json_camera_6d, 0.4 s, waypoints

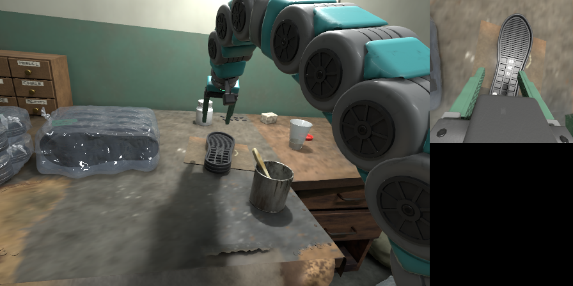R 4 -71 723, -13 61 79, 99 7 11, 57. Camera 368, 11 -91 -41
{"arm": {"position": [0.004, -0.071, 0.723], "rotation": [-0.010, -0.793, 0.609, 0.991, 0.071, 0.109], "gripper": 0.057}}

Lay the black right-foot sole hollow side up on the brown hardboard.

{"arm": {"position": [0.004, -0.070, 0.723], "rotation": [-0.011, -0.791, 0.612, 0.992, 0.070, 0.109], "gripper": 0.080}}
